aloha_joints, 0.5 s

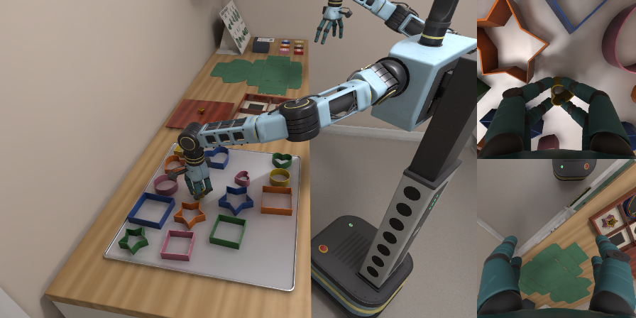R joints 96 30 -68 73 -93 115 134, 540 -179 1161, 0 0 -100, 0 100 0, 112, tips 19 -66 131, 19 66 131, -19 66 131, -19 -66 131. L joints 28 86 -47 54 -82 73 -41, 331 699 882, 0 0 -100, 99 -10 0, 7, tips 19 12 130, 19 -11 129, -19 -11 129, -19 12 130. Torso joints 729. Base. Camera -300 1040 1589, 61 -49 -63, -63 -77 0
[0.492, 1.498, -0.823, 0.941, -1.426, 1.266, -0.711, 0.07, 0.019, 0.012, 0.130, 0.019, -0.011, 0.129, -0.019, -0.011, 0.129, -0.019, 0.012, 0.130, 1.670, 0.521, -1.183, 1.274, -1.617, 2.013, 2.331, 1.00, 0.019, -0.066, 0.131, 0.019, 0.066, 0.131, -0.019, 0.066, 0.131, -0.019, -0.066, 0.131, 0.729, 0.000, 0.000, 0.000]

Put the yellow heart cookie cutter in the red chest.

[0.514, 1.566, -0.801, 1.003, -1.419, 1.326, -0.687, 0.00, 0.018, 0.008, 0.128, 0.019, -0.006, 0.127, -0.019, -0.004, 0.127, -0.019, 0.005, 0.127, 1.670, 0.522, -1.182, 1.275, -1.617, 2.013, 2.331, 1.00, 0.019, -0.066, 0.131, 0.019, 0.066, 0.131, -0.019, 0.066, 0.131, -0.019, -0.066, 0.131, 0.729, 0.000, 0.000, 0.000]
